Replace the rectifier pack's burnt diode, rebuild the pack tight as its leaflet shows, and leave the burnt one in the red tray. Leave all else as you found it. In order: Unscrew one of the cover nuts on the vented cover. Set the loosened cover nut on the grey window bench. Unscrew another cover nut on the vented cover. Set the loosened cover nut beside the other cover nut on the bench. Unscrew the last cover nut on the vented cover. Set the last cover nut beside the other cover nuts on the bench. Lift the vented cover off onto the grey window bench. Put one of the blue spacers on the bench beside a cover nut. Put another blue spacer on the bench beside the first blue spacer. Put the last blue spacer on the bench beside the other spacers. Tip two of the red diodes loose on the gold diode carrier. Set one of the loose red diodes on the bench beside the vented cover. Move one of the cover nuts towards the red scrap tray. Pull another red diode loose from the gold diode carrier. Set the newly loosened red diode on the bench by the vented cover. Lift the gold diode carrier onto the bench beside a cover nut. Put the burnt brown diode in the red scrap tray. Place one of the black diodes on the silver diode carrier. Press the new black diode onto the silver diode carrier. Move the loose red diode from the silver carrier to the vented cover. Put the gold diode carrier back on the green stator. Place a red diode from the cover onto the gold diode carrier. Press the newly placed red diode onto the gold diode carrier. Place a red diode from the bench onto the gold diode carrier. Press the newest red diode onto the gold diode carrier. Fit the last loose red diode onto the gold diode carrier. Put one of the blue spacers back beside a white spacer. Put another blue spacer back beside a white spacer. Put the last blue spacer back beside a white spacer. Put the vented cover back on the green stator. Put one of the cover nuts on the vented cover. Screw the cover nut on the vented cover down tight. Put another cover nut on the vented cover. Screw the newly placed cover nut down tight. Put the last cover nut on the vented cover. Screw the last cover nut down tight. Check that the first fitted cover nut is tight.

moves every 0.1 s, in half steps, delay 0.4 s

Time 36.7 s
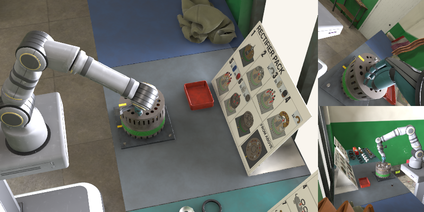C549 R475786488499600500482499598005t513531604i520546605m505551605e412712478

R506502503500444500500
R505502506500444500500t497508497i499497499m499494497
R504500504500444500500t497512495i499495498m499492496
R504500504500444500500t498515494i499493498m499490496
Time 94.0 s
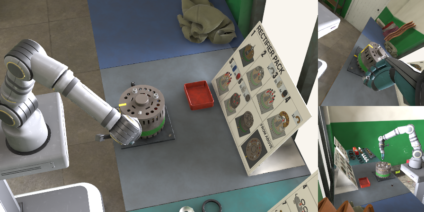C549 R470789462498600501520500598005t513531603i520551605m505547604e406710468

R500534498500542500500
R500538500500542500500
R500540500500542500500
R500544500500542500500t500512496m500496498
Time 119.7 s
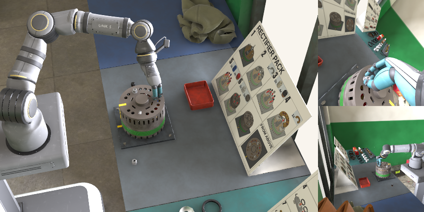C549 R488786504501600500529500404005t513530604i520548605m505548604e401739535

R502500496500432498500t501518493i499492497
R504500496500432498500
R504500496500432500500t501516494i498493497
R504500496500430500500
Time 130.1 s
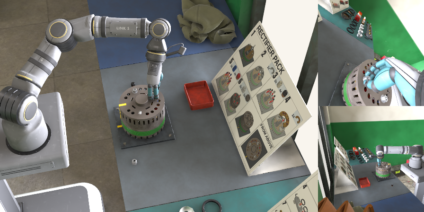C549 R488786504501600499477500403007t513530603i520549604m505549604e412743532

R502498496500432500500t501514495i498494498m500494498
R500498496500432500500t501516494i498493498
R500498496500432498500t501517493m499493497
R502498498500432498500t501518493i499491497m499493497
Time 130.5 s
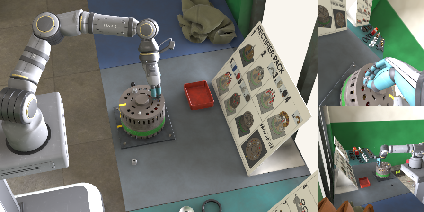C549 R488786504501600500513500401007t513530604i520549604m505549604e403739534

R502500498500432500500
R502500496500432500500
R502500496500432500500
R502500496500432500500
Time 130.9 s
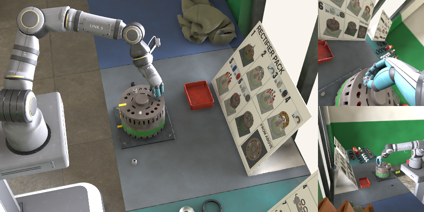C549 R488786504501600501554500416006t513530604i519549605m505548604e394731532

R502500496500432500500
R502500496500432500500
R502500496500432502500
R502502496500432502500
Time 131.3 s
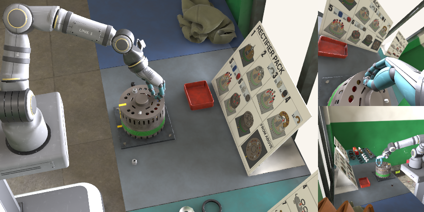C549 R489786504501600501585499447005t514530604i520547605m504548604e388719522

R502502496500432502500
R502500496502432502500
R502500496502432502500
R502500498502432500500t499518492e524504500
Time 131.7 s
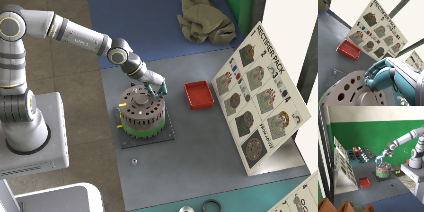C549 R489786505501600500600499494005t514530604i520547605m504548604e391707497

R504500498502432500500
R504502498502432500500e540518542
R504502498502430500500e550524553
R504500500500430500500
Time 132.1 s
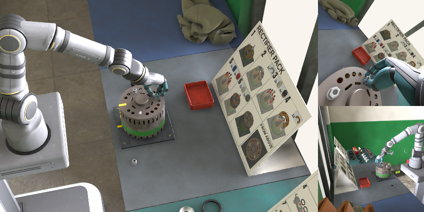C549 R489786505500600501593500537005t514530604i521548605m504548604e395706488

R504500500500430500500t498516493e561536546
R504500500500432502500e565542544
R504500500500432502500e566546540
R504500500500432502500m500492496e566550532
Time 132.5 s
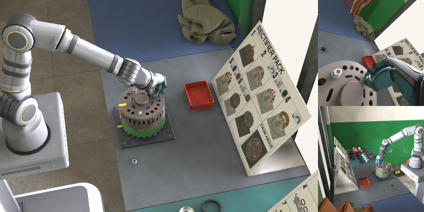C549 R489786505500600501572500569004t514531603i521548605m504548604e400708494

R504500500502430502500e565552528
R504502500500430502500
R504502500500430502500e557546506
R502500500500432502500
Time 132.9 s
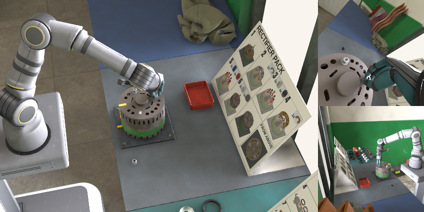C549 R489786505500600500536500593005t513531603i521548605m504549605e411715502

R502500502500432502500
R502500502500432502500
R502500502500432500500
R502502502500442502500
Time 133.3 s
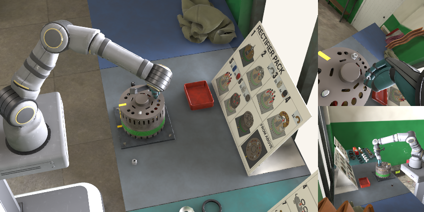C549 R488786506499600500492500600005t513531603i521548605m504549604e421723505

R500502502500456502500
R500500500500474502500
hold
hold
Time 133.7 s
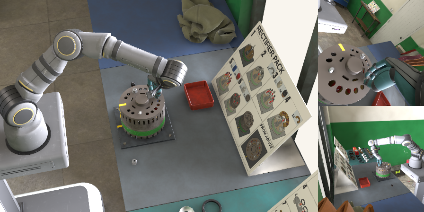C549 R488786506499600499451500587005t513531603i521548605m504549604e429730503

hold
Rt499509497i499496498m500496498
Rt501500500i500501500m500499500
Rt500499500m500501500
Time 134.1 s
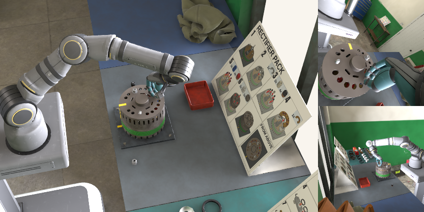C549 R488786506499600499434500575005t513531603i521547605m504549604e432733503

Rt500499500i500502500m500502500
Rt500499500i500502500m500503500
Rt500498500i500503500m500504500
R502500500t499495500i500506500m500506500
Rt499494500
Rt500496501i499504501m501503501
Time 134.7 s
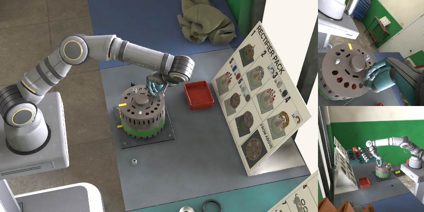C549 R488786506499600499434500575008t513528604i521549605m504550604e432733503

hold
hold
hold
hold
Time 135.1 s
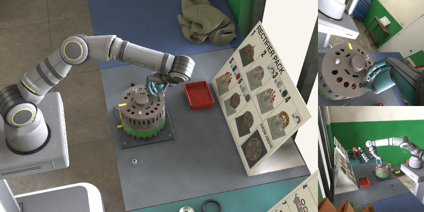C549 R488786506499600499434500575019t513524604i521555605m504556604e432734503

hold
R498494500500506500500
R498488500500514500500
R500484500500526500500
R500484498500540500500
R500488498500568500500
R500494498502594498500
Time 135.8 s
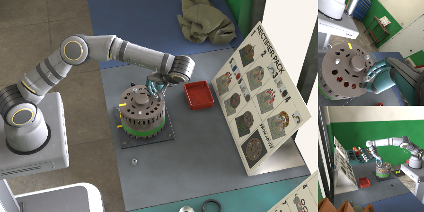C549 R488786506499600499435500576021t513523605i520556606m505556605e432733503

R500496498500612498500
R500498496500618500500
R500498498500618500500
R500500498500618500500
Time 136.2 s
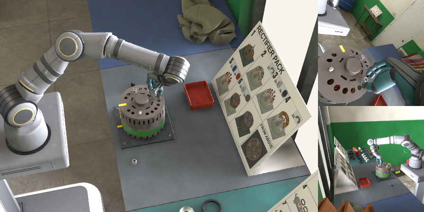C549 R488783506498600499456500590021t513523605i520556606m505556605e428729504

R500498498500618500500
R498500496500618500500
R500500498500618498500
R500500498498618498500e427554596
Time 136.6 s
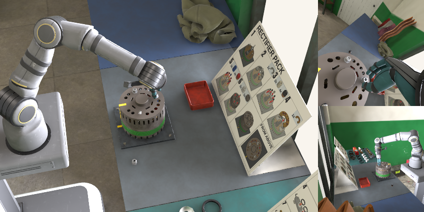C549 R489783506499600500537500593021t513523605i520556606m505556605e409717509

R502496500498618498500
R502496502498616498500e462620618
R502496502498616498500
R500500502498618500500
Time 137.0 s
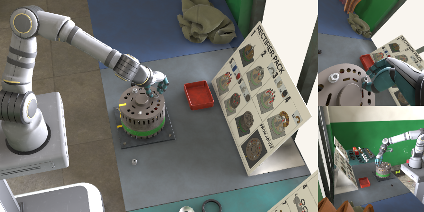C549 R489784505499600502587500550021t513523605i520556606m505556605e397716515

R500502502498620500500e522586542
R502504500500620500500e537538512
R502500498500620500500e554506493
R502498498500620498500e573500483
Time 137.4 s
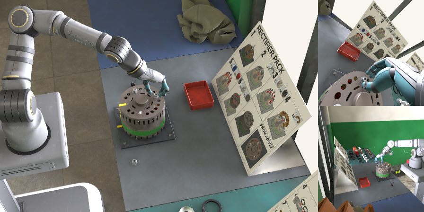C549 R489783504501600501595500469021t513523605i520556606m505556605e389741539

R502498500498620498500e588508473
R502500500498614500500e597506464
R502504498500592500500e583500461
R502506496500566500500e559492466
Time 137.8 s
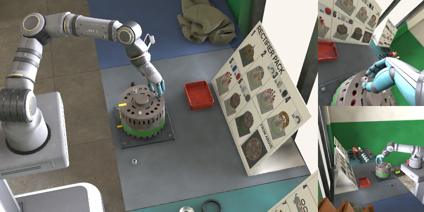C549 R488783504501600501555500417021t513523605i520556606m505556605e395745540

R500510498502540500500
R500510498502524500500e522496484
R502512500502512500500
R502508500e505490493
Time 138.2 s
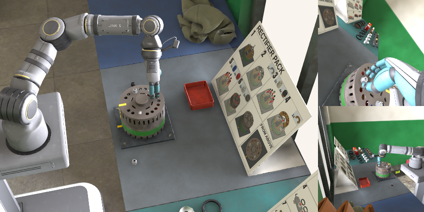C549 R487783504501600499487499401021t513523605i520556606m505556605e411746534

R502504498
hold
hold
hold
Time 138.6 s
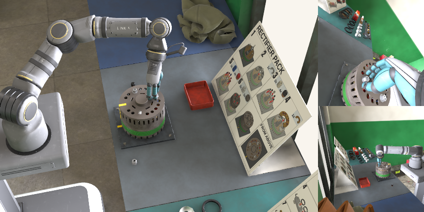C549 R487785504501600499468499405021t513523605i520556606m505556605e416746531

hold
Rt500504500i500496500m500497500
Rt500507500i500494500m500495500
Ri500494500m500495500
Rt500505500i500495500m500495500
Rt500504499i500498499m500498499
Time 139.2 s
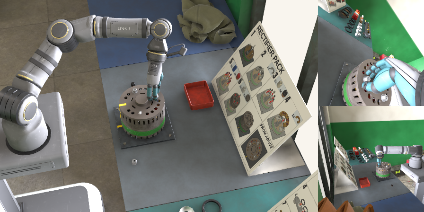C549 R487786504501600499467499405021t513523605i520556606m505556605e416745531

Rt500509497i499496498m500497498
Rt500508497
hold
Rt501510497i499495499m500497499
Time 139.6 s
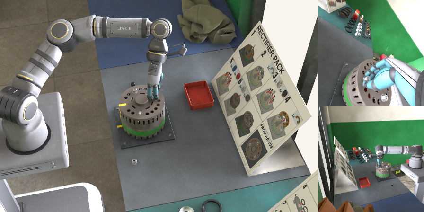C549 R488786504501600499468499405009t513529605i520550605m505550605e416745531

Rt501512495i499494498m500496498
Rt501513495
Rt501514495i499493498m499494498
hold
Rt501515495
R498498498500498500500t502518493i499491497m500493497
R498498498500488500500t502519492i498491496
R498498498500474500500
R500498496500456500500t501518493
R500498496500442500500
R500498496500434500500
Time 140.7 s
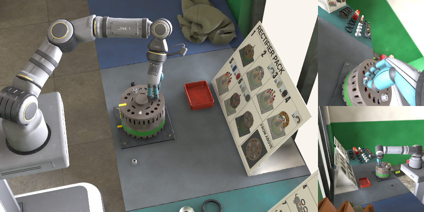C549 R488786504501600499468499405006t513530604i520548605m505549604e416745531

R500498496500432500500
R500498496500432500500
R500498498500432500500
R500498496500430500500
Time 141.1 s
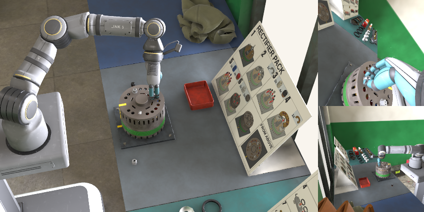C549 R488786504501600499491499400006t514530604i520548605m505549604e409742533

R500498496500430500500
R500498496500432500500
R502498496500432500500
R502498496500432500500t499518493i499491497
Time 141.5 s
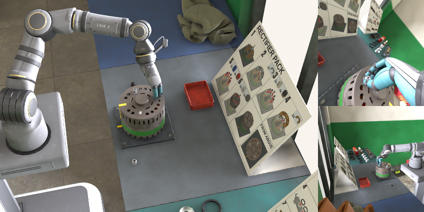C549 R488786504501600500534500406006t514530604i520548605m505549604e398735534

R502498496500432500500
R502498498500432500500
R502498498500430500500
R502498498500430500500t500516494i498493497m500494497
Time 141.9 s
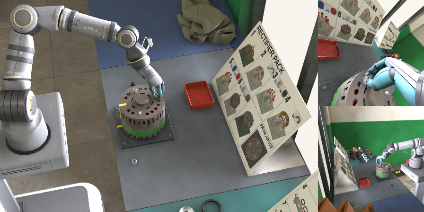C549 R488786504501600501571500430006t514530604i520549605m505549605e390725528

R502500496502432500500t500514495i498494498
R502500498502432502500t500513495m500494497
R502500498502432502500i498495498m500495498
R502498498500432500500
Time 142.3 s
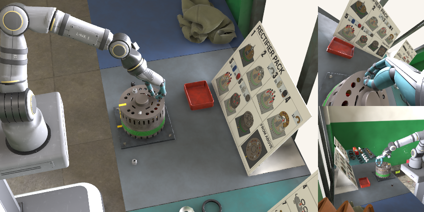C549 R489786505501600500594499467005t513531604i521548605m505549605e388714514

R502498498500432500500t501515494i498493497m500494497
R502498498502430500500t501517494i498492497m500493497e524506500
R504500498502430500500t501517493i498491496m500492496
R504500500502430500500t501517493m500491496e538518540
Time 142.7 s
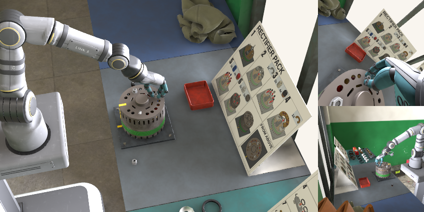C549 R489786505500600501599500510006t512530604i520548605m505550605e392706493

R504500500502432500500e547522547
R504498500502430500500e554528553
R504498500502430500500e559534550
R504500500500430500500e563542546
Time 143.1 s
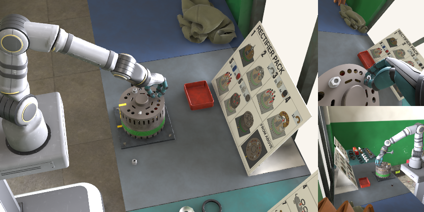C549 R489786505500600501583500556006t512531604i520549605m505550605e398707491

R502500502500432500500e564544538
R502500502500432502500e564548532
R502500502500432502500e563552528
R502500502500430502500
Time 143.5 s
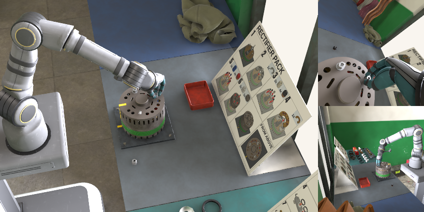C549 R489786505500600501555500583006t512531604i520548605m506550605e405711498

R502500502500430502500e555546506
R502500502502430502500
R502500502502430502500
R500500502500430502500
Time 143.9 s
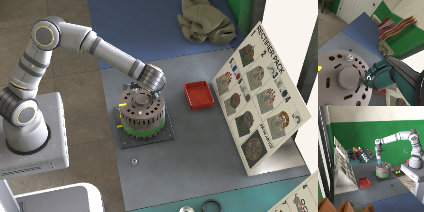C549 R488786506499600500515500599006t512531604i519548604m506550605e416719504

R500500502500434500500
R500500502500444500500
R500500502500456502500
R500500502500474502500
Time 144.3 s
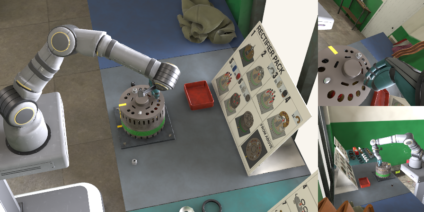C549 R488786506499600500471500596006t513530604i519548604m506550605e425727504

hold
hold
hold
Rt501510497i499496499m499495498
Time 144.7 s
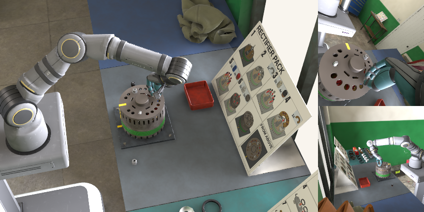C549 R488786506499600499438500579006t513530604i519548604m506550605e431732503

Rt500499500i500499500m500499500
Ri500501500m500501500
Rt500498500i500502500m501502500
Rt500499500i500502500m500503500
Rt500498500i500503500m500504500
Rt500495500i500506500m500504500
Rt500494499m500503500
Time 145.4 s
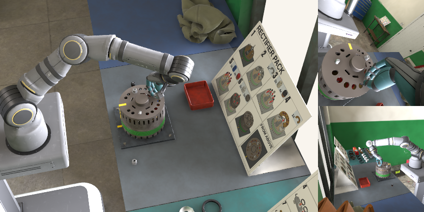C549 R488786506499600500435500576008t513528604i520549605m505550605e432733503

Rt500496500i500503500m500502500
R500498498t500499500
hold
hold
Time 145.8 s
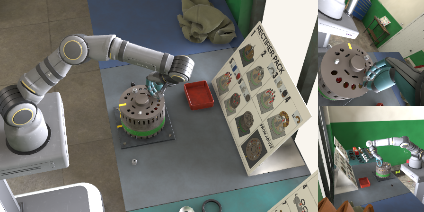C549 R488786506499600500435500576015t513526605i520553605m506554605e432733503

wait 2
R500494500500506500500
R500488500500512500500
R500484498500524500500
R500484498500540500500
R500490498500568500500
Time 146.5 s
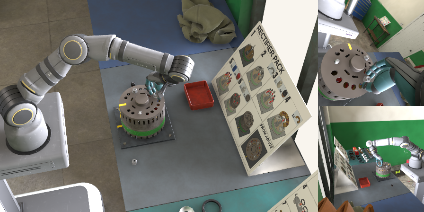C549 R488786506499600500435500576021t513523604i520556605m506556605e432733503

R500494500500594500500
R500496498500612500500
R500498498500618500500
R500498496500618498500
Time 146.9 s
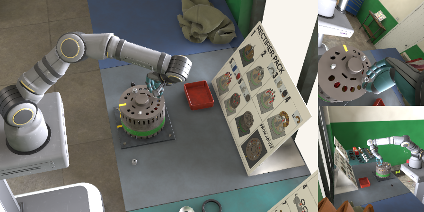C549 R488784506499600499446500584021t513523604i520556605m506556605e430731503

R500498496500618500500
R500498498500618500500
R500500498500618500500
R500500498500618498500
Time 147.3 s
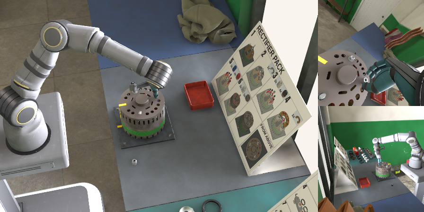C549 R489783506499600500509500600021t513523604i520556605m506556605e418721506

R500498498498618498500e426554598
R500496500498618498500
R500496502498618498500e462620618
R502498502498618498500
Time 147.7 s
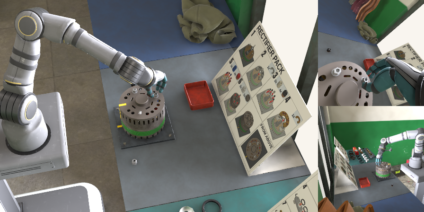C549 R489783505499600501575500566021t513523604i520556605m506556605e400715512

R502500502498618500500
R502502502498618500500e524586542
R500504500500620500500e537538510
R502502498500620500500e554506493
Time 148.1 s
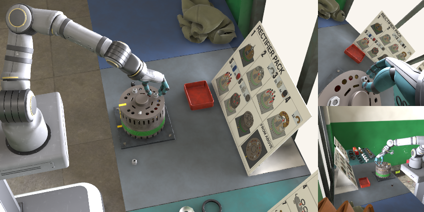C549 R488783504500600502600500496021t513523604i520556605m506556605e389728531

R502500498500620500500e573500483
R502498498498620500500e590506475
R502500498498614500500e595506464
R502502498500592500500e581500462
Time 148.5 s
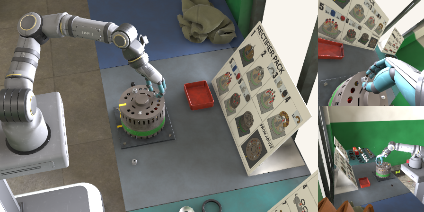C549 R488783504501600501570500429021t513523604i520556605m506556605e392745540

R502506498500566500500e557494466
R500510498502540500500
R500512498502524500500e520496484
R500512500502512500500
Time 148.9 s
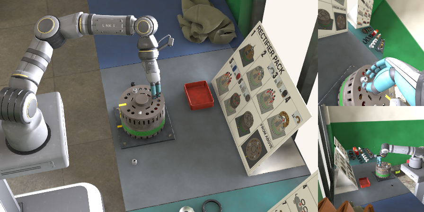C549 R487783504501600499502499400021t513523604i520556605m506556605e407746536

R502508500e503490492
hold
R500502498
hold
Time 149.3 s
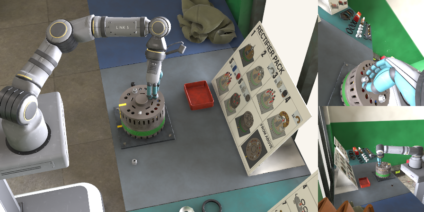C549 R487785504501600499468499405021t513523604i520556605m506556605e415746531

hold
hold
R502498498
R504498498t500503500i500499500m500498500
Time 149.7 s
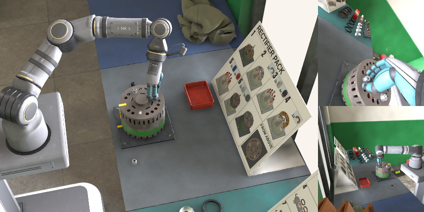C549 R487786504501600499467499405021t513523604i520556605m506556605e415745531

Rt500505500i500497500m500496500
Rm500496500
Rt500504500i500497500m500496500
Rt500504500i500496500m500496500
hold
